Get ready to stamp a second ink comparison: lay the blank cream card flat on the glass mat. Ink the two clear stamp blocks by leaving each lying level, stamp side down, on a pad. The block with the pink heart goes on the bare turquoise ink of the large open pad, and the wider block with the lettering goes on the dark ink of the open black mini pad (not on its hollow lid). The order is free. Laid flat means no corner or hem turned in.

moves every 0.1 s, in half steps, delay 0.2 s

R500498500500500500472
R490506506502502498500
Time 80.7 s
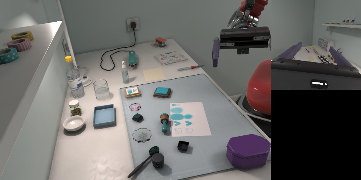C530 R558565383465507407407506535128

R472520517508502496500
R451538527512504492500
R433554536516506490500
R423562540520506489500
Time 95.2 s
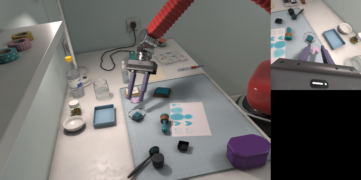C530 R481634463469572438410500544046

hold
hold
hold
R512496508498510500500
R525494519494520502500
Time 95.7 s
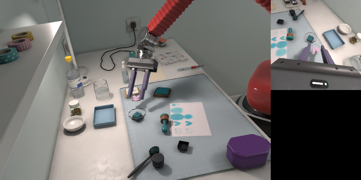C530 R482633463470572437410500544046

R533492529492528502500
R537492533494532500500
R539494535496536500500
R541496539498536500500
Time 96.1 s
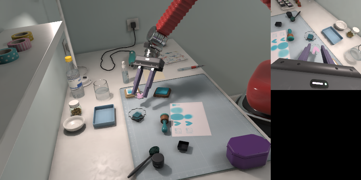C530 R487633468459569440418501557046

R545496541502536498500
R545496541504536498500
R547496543504534498500
R547500545506532496500
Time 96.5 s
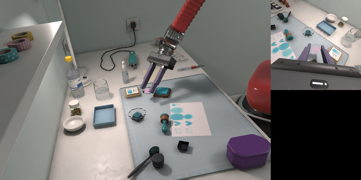C530 R496632476445569453436502577046

R549508543506526496500
R547518537504518496500
R537522529502510498500
R527520519
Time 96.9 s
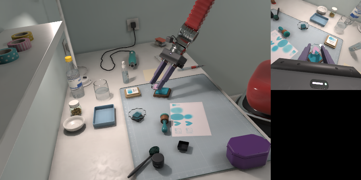C530 R506634485438571468454500589046

R514510510
hold
hold
hold
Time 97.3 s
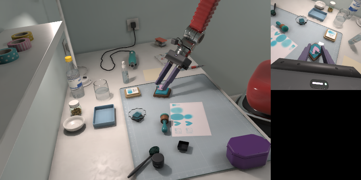C530 R511638489437572470457500590046

R500500500
R502504500
R502508498
R502508498
R502508500
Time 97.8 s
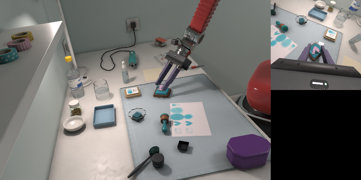C530 R511638489438572470456500590046

R500508500
R500498500
hold
hold
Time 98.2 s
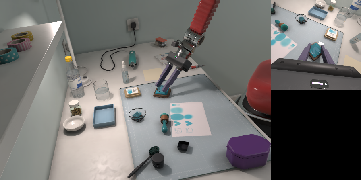C530 R511640489437572469456500590046

hold
hold
hold
R500498500500500500519
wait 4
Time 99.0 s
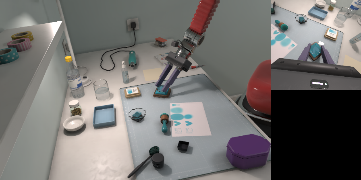C530 R511640489438572470456500590048

hold
hold
hold
R502470500500502500500
R500442502500504500540
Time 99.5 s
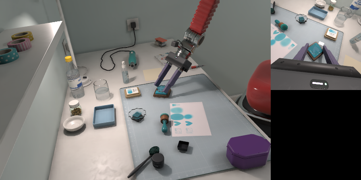C530 R511640489438572470456500590065

R498426512500510498540
R497430524502518494540
R495454534502528490540
R493480542502534488540
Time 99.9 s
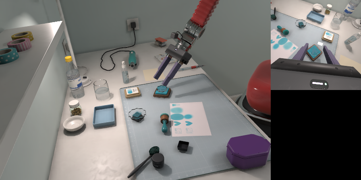C530 R511629491437573473462501592073

R491496546502538490540
R491498548502538490500
R493498546502538492500
R493496546502538492500
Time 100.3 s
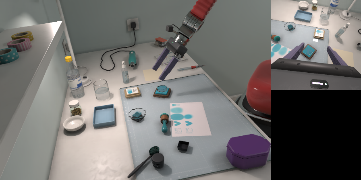C530 R509626499438578489486502599109

R495498544502540494500
R493498546502540496500
R495496544502540496500
R495496544502538496500
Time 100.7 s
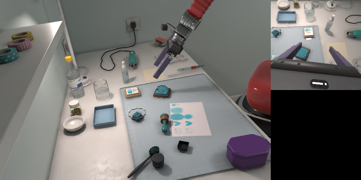C530 R508626509442581507514502599127

R495496544502538498500
R495496544502540498500
R495494544502540500500
R495494542504540502500
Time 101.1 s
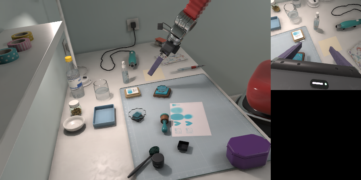C530 R507626519448582523542500591127

R497494544504540502500
R495494542504538502500
R495496542504538504500
R497496540504538504500
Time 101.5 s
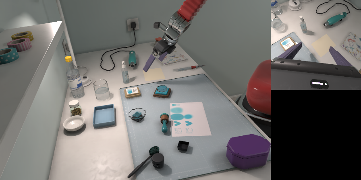C530 R506626528457581539566499575127

R499498540504538504500
R499504538506538506500
R499516534508538504500
R499528532508538502500
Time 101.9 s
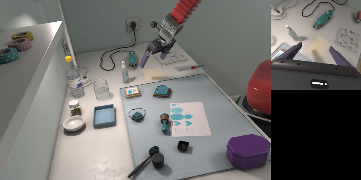C530 R506626537467579551584500554127

R501542528508536502500
R503550524510534504500
R503550520512532504500
R503544520512528504500
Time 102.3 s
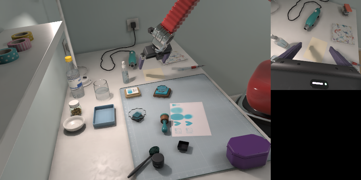C530 R506634543482576563596499529127

R502532514508522502500
R502520510506514502500
R500508504504506502500
hold
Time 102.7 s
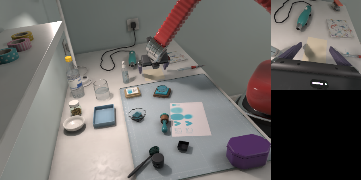C530 R506643547493571570600500510127

R500498498500500500500
hold
R502498500
R504500502
R504504502
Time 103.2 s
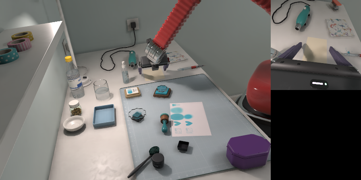C530 R506644547494570571600500508127

R504508502500502500500
R502508500
R500508500
R500508500
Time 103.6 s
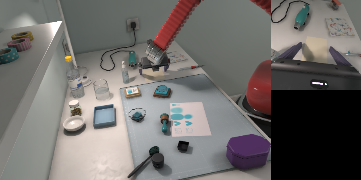C530 R507646547495570571600500507127

R500498500
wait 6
R502500500
R502502500500500500475
R502504500
hold
hold
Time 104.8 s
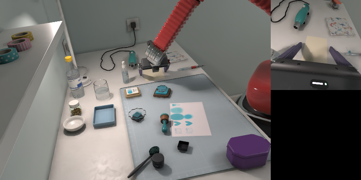C530 R507646547495570572600500507127

hold
hold
hold
R500504502498498500497
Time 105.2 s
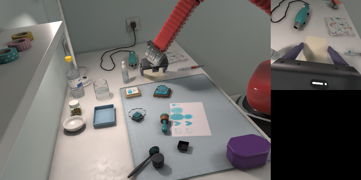C530 R507646547495569572600500507109

hold
hold
hold
R502498502
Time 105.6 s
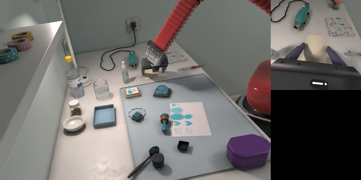C530 R507646547495570571600500507101

hold
R502498502500500500504
R500498500
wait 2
R500498500500500500504
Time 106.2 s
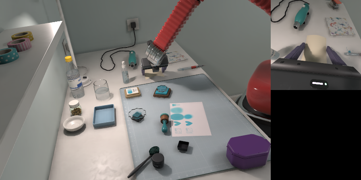C530 R507646547495570571600500507100

R502498500500500500497
hold
hold
R502498500500500500497
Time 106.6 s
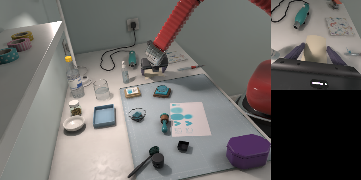C530 R507646547495570571600500507102

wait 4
R500496500
R500492500500500500505
R500486500
R500476500
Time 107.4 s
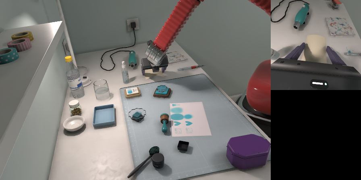C530 R507646547495570571600500507099

R502464500
R502454500500500500496
R500446500
R500444500
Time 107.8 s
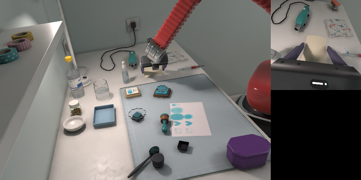C530 R507642547495570571600500507104

R500448500
R500462500
R500474500
R500486500
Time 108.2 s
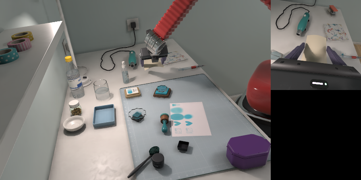C530 R507632547495570571600500508101

hold
hold
R502496500
R504494496
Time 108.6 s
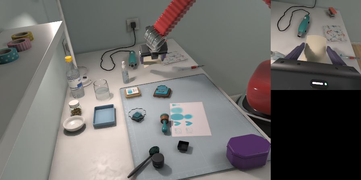C530 R507629547495570571600500507101

R516482484
R531470465
R550466445
R566470428
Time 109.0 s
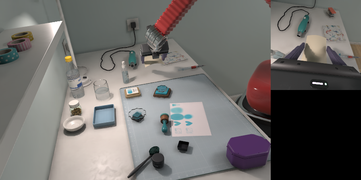C530 R509627545495570571600500507101

R574480420498500498500
R576490418498498498500
R576498418
R576500418500496500500
